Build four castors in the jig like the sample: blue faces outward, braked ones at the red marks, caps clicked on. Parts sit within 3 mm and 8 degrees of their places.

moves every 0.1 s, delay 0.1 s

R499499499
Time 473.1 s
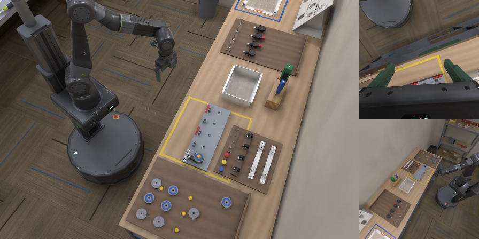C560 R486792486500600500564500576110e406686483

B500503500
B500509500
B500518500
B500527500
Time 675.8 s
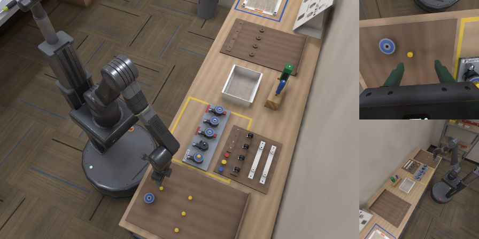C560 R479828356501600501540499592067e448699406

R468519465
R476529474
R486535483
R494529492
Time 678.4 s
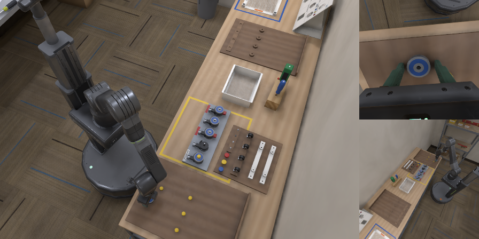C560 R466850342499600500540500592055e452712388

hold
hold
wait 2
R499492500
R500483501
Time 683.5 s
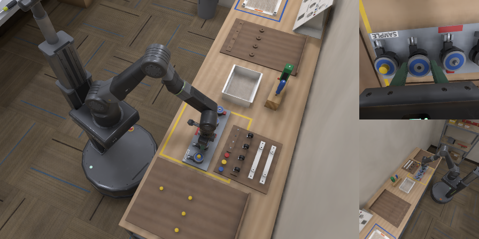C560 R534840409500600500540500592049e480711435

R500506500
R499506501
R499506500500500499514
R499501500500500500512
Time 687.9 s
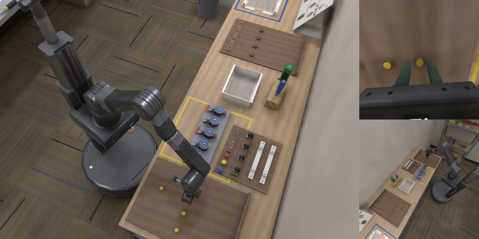C560 R515845342500600500540500592035e473723396

R500512501
R499509501
R499505501
R499501501
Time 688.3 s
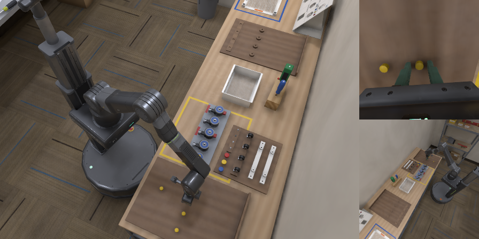C560 R515849342500600500540500592035e475726395

hold
R499499501500500499472
hold
hold
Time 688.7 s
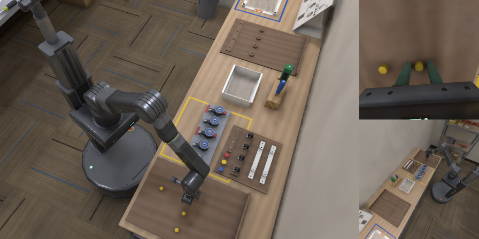C560 R515850342500600500540500592035e474725395

hold
hold
hold
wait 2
R500493500
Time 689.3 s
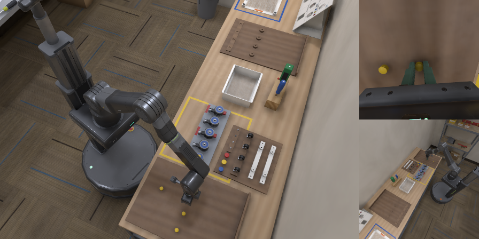C560 R515850342501600500540500592017e474725395

R500485502
R501471506
R504462513
R510462526
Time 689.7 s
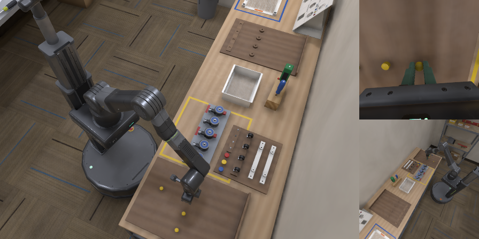C560 R515841344501600500540500592017e471718399

R515470539
R518482547
R519491551
R520495553
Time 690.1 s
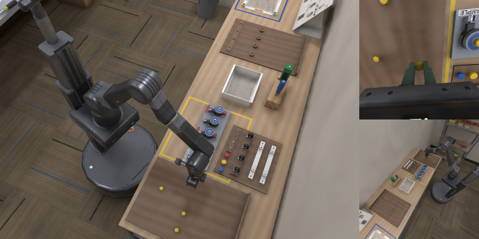C560 R522830361500600499540500592017e471711412

R519496553
R517500551
R516503550
R518502550
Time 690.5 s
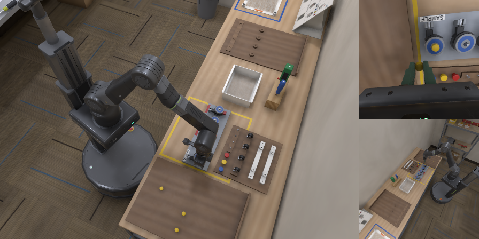C560 R530830384500600499540501592017e474708425

R519500550
R519500551
R518500551
R516500551501500500500
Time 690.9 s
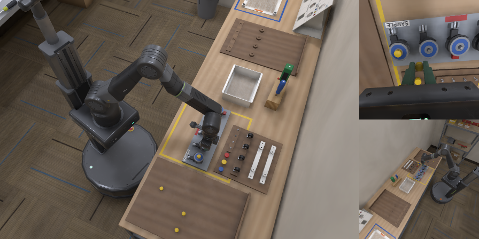C560 R539830407500600499540501592017e477708437

R515499551
R515500549
R515500548
R516499548
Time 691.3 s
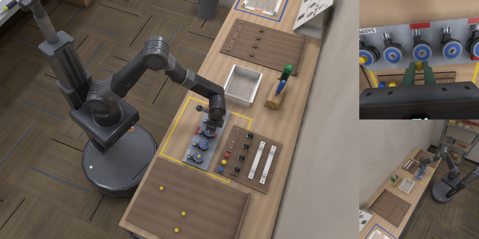C560 R546830429500600500540500592017e480710448

R517498549
R517498550
R517500549
R514504542500500500500
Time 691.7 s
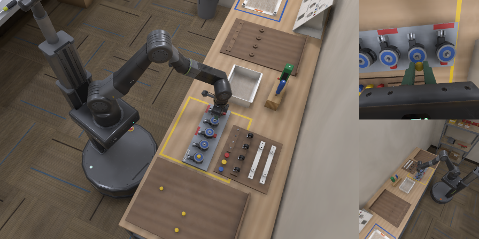C560 R554830451500600500540500592017e483713460

R510508533
R505510519
R501509507
R500505501
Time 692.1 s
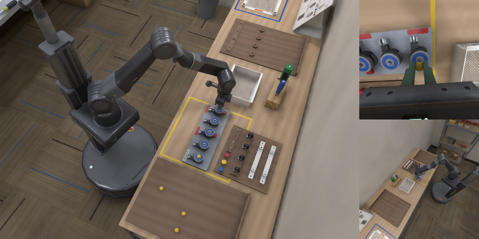C560 R558834463500600499540501592017e486718465

hold
hold
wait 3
R498499499
hold
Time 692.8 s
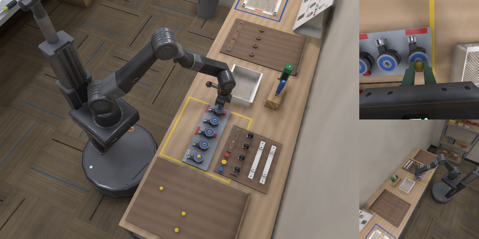C560 R558835463500600500540500592017e486718465

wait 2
R498499500
R498500500
R498501500
R497502500
